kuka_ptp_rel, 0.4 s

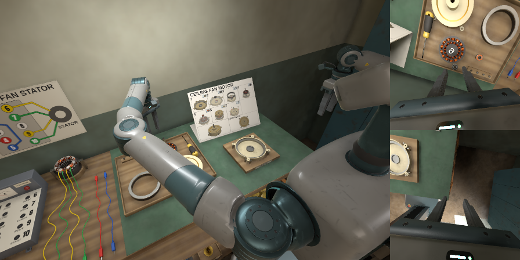R joints 98 85 -78 126 -77 105 -137, 399 -469 222, 0 1 -100, 0 -100 -1, 52. L joints 95 27 -92 50 -86 93 -130, 787 302 155, -2 -1 -100, -45 89 0, 46. Torso joints 655. Base. Camera -31 391 775, 72 -29 -63, -43 -90 -8

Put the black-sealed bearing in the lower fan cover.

R: PTP_REL {A1 -0.04, A2 0.15, A3 0.02, A4 0.03, A5 -0.05, A6 -0.04, A7 -0.13}
L: PTP_REL {A1 -4.99, A2 -2.88, A3 -0.37, A4 -7.01, A5 -1.38, A6 -5.02, A7 -2.48}
